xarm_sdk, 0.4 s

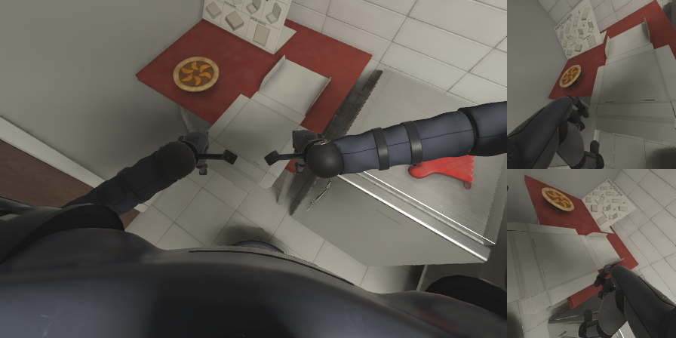R 426 -55 986, 0 0 -100, 98 21 0, 28, tips 16 17 107, 16 77 107, 6 44 74, -10 40 66, -21 39 59. L 374 199 986, -1 0 -100, -98 -21 1, 29, tips 15 -17 107, 16 -77 107, 6 -44 74, -10 -40 66, -22 -39 59. Base. Head 11 66. Camera 109 10 1573, 40 8 -91, 18 -98 0
right.set_servo_cartesian([426.1, -54.6, 986.4, 179.9, 0.1, 102.1])
right.set_gripper_position(249)
right.move_thumb(16.2, 17.0, 106.7)
right.move_index(16.3, 76.5, 107.3)
right.move_middle(6.1, 43.8, 74.0)
right.move_ring(-9.6, 40.2, 65.8)
right.move_little(-21.4, 39.2, 59.4)
left.set_servo_cartesian([374.2, 198.6, 986.5, 179.6, -0.2, -77.9])
left.set_gripper_position(253)
left.move_thumb(15.5, -16.9, 106.5)
left.move_index(16.1, -77.1, 107.4)
left.move_middle(6.1, -43.9, 74.0)
left.move_ring(-9.8, -39.9, 65.9)
left.move_little(-21.6, -39.2, 59.4)
base.move(0.0, 0.0, 0.0)
head.move(10.6, 65.9)

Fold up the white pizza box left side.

right.set_servo_cartesian([425.8, -52.8, 986.3, 179.9, 0.2, 102.0])
right.set_gripper_position(246)
right.move_thumb(16.2, 16.8, 106.7)
right.move_index(16.3, 76.7, 107.4)
right.move_middle(6.1, 43.9, 73.2)
right.move_ring(-9.7, 40.3, 65.5)
right.move_little(-21.0, 39.3, 59.1)
left.set_servo_cartesian([373.9, 200.5, 986.4, 179.6, -0.3, -77.9])
left.set_gripper_position(255)
left.move_thumb(15.3, -17.0, 105.8)
left.move_index(16.0, -77.6, 107.6)
left.move_middle(6.1, -44.0, 74.0)
left.move_ring(-9.8, -39.9, 66.6)
left.move_little(-21.4, -39.3, 59.3)
base.move(0.0, 0.0, -4.8)
